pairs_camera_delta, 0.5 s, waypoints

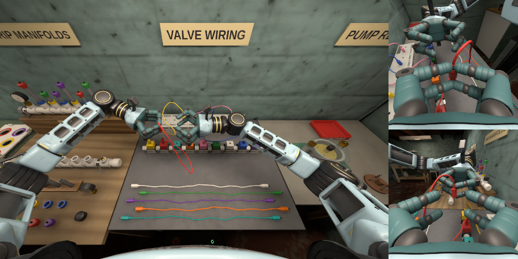R -70 -11 470, -100 4 -3, -5 -75 66, 38, tips 19 -27 112, 19 27 112, -19 27 111, -19 -27 111. L -119 2 481, 89 45 8, -31 72 -62, 1, tips 18 8 107, 19 -9 107, -19 -5 109, -19 5 109. Base. Head 0 49. Camera 589, 0 -66 -75

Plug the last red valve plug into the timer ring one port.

R: position x=-52 y=+23 z=+25 rotation rx=+1.3 ry=-2.2 rz=+1.2 grip=-18 thumb thumb_x=+0 thumb_y=+10 thumb_z=-4 index index_x=+0 index_y=-13 index_z=-5 middle middle_x=+0 middle_y=-12 middle_z=-5 ring ring_x=+0 ring_y=+12 ring_z=-5 | L: position x=+0 y=+0 z=+0 rotation rx=+0.0 ry=-0.1 rz=+0.0 grip=-1 thumb thumb_x=+0 thumb_y=-11 thumb_z=-10 index index_x=+0 index_y=+18 index_z=-17 middle middle_x=+0 middle_y=+20 middle_z=-21 ring ring_x=+0 ring_y=-20 ring_z=-21 | base forward=+0 left=+0 turn_left=+0.0
